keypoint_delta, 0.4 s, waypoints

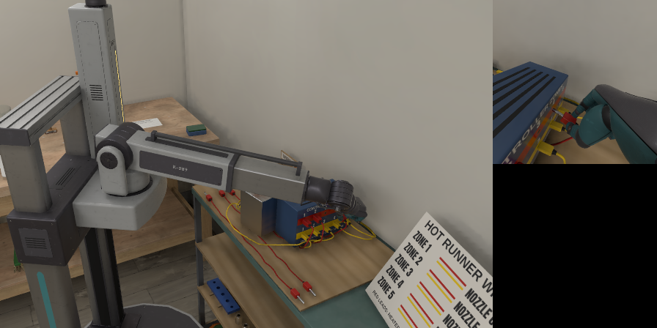R 331 926 1325, -19 91 36, 87 -2 50, 0, tips 16 39 121, 16 64 122, 7 33 70, -8 29 64, -17 31 56. Base. Camera 1884, 1 48 88, 100 -1 0

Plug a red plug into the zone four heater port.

R496489512508507482508507483t505532481i508459479m500500500r500500499l500500501 B500500500
